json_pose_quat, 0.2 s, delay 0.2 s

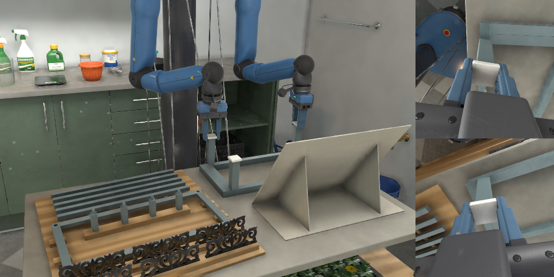R 316 -109 983, 0 0 -100, 31 95 0, 33. L 380 244 988, 0 1 -100, 95 -31 0, 33. Base. Camera 1412 -826 1492, -78 50 -37, 53 85 2
{"right": {"position": [0.316, -0.109, 0.983], "rotation": [0.000, -0.159, -0.987, -0.001], "gripper": 0.033}, "left": {"position": [0.380, 0.244, 0.988], "rotation": [0.003, -0.810, -0.587, -0.004], "gripper": 0.033}, "base": [0.000, 0.000, 0.000]}

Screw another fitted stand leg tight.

{"right": {"position": [0.315, -0.111, 0.982], "rotation": [0.001, -0.159, -0.987, 0.000], "gripper": 0.000}, "left": {"position": [0.380, 0.244, 0.983], "gripper": 0.000}}
